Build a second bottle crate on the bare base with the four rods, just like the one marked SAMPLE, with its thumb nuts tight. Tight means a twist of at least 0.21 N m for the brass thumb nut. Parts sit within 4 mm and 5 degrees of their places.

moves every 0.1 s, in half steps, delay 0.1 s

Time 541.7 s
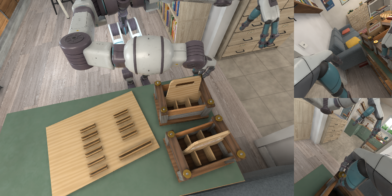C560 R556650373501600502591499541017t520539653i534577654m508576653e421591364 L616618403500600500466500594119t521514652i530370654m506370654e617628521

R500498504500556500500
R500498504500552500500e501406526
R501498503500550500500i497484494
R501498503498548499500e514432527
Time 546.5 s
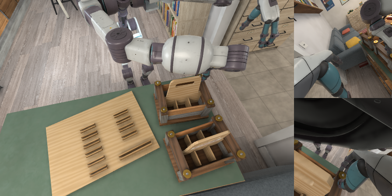C560 R556650373500600500480500598026t521533653i533580655m509579655e461600378 L616618403500600500466500594119t521514652i530370654m506370654e617628521

Ri500495500m500500499
R498500499500516500500t501508498i500498499m500496498e485494489
R498498499502542501500t502519495i499493497m499491496
R498498499503560499500t503531490i498487495m499485494
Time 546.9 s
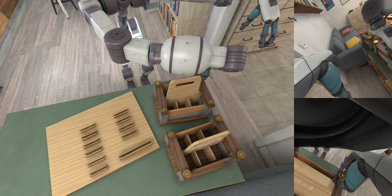C560 R556650373500600499489500599022t521535653i534577654m509578654e460600377 L616618403500600500466500594119t521514652i530370654m506370654e617628521

R497498501503566499500t504532489i498485495m499484493e418502462
R497496501503558499500m499484493
R497496501502540497500t504531489i497485495m499483493
R497496501502528497500i497486495e456496484
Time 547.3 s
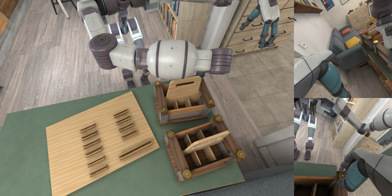C560 R556650373499600501532500595019t521537652i534576654m509577654e446600370 L616618403500600500466500594119t521514652i530370654m506370654e618628521

R499496502501524498500
R499498502501522498500
R499496502501522498500
R499496502503534499500t504529490i498488496m499484493e456488488
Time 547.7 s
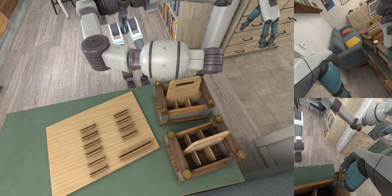C560 R556650373501600501548499587019t520537653i533576654m509577654e439599367 L616618403500600500466500594119t521514652i530370654m506370654e617628521

R498498503503552499500t505532488i498486495m498483492
R496496502501562498500e430466485
R496496502501566498500i498487495
R498496503501558498500
